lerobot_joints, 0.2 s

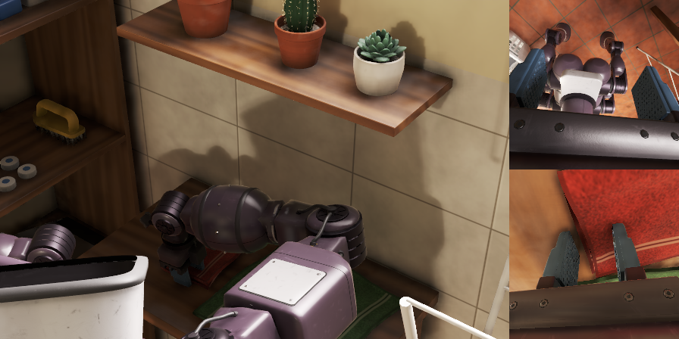R joints 104 68 -76 103 75 -81 10, 734 -220 818, 13 -12 -99, 77 -61 17, 38. L joints 93 36 -49 126 78 -115 101, 530 6 902, 0 0 -100, 0 -100 0, 94. Torso joints 94. Camera -579 -221 1988, 81 -9 -57, -12 -99 -2
{"right_j1.pos": 103.5, "right_j2.pos": 67.9, "right_j3.pos": -76.4, "right_j4.pos": 102.9, "right_j5.pos": 75.4, "right_j6.pos": -80.9, "right_j7.pos": 9.7, "right_grip.pos": 41, "left_j1.pos": 93.4, "left_j2.pos": 36.4, "left_j3.pos": -49.2, "left_j4.pos": 125.6, "left_j5.pos": 78.3, "left_j6.pos": -115.2, "left_j7.pos": 101.1, "left_grip.pos": 100, "t1.pos": 94.0}

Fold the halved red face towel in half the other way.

{"right_j1.pos": 103.2, "right_j2.pos": 67.8, "right_j3.pos": -76.7, "right_j4.pos": 102.7, "right_j5.pos": 75.1, "right_j6.pos": -80.4, "right_j7.pos": 9.7, "right_grip.pos": 41, "left_j1.pos": 93.5, "left_j2.pos": 36.4, "left_j3.pos": -49.1, "left_j4.pos": 125.6, "left_j5.pos": 78.3, "left_j6.pos": -115.2, "left_j7.pos": 101.0, "left_grip.pos": 100, "t1.pos": 93.8}
